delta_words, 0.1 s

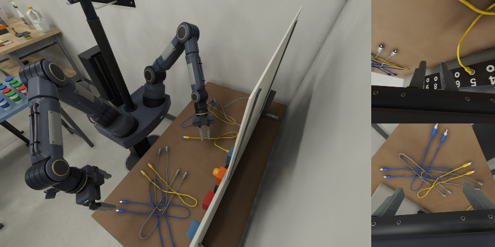R -311 593 207, 27 96 12, -40 0 92, 110. L 61 739 531, 10 77 -63, 99 0 16, 25. Base. Camera 1652, -5 76 65, 100 6 0

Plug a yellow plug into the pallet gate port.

R right 0 L left 10 down 3 away 5 cw 10 B500500500
